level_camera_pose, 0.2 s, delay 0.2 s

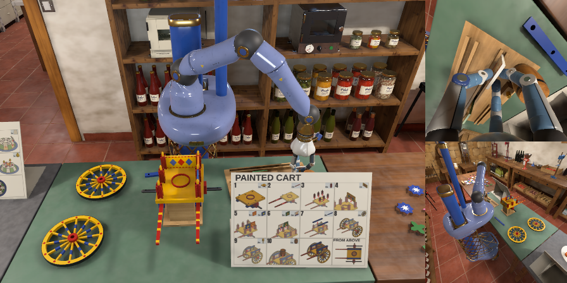R 325 877 986, 0 100 0, 13 0 -99, 13, tips 0 -15 146, 12 7 147, -12 7 147. Base. Camera 937, -1 60 80, 100 2 0
R581719497500600500513500401013t500500500i500500500m500500500 B500500500

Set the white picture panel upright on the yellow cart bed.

R581719497500600500512500401000i492495499m502498499
